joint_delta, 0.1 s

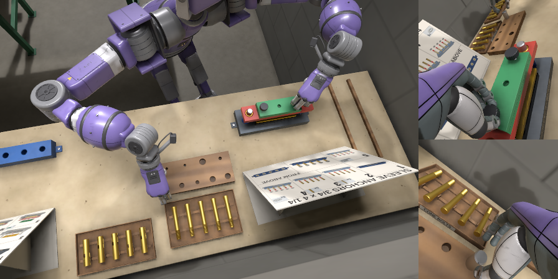R joints 144 82 -104 119 -116 75 -120, 504 -372 82, 0 0 -100, 94 -35 0, 41, tips 15 19 124, 24 75 125, 6 75 125, -10 40 66. L joints 138 59 -92 100 117 -66 -28, 520 173 136, 0 -1 -100, -38 93 -1, 12, tips 18 -33 123, 24 -60 125, 7 -60 124, -10 -43 56. Torso joints 326. Base. Camera 657 -340 920, -23 21 -95, 56 82 4

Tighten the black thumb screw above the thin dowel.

R500500500500500500500501t500500500i500500500r500500499 L488482513469529467430488t499469485i497513495m499514493r500500500 B500500500
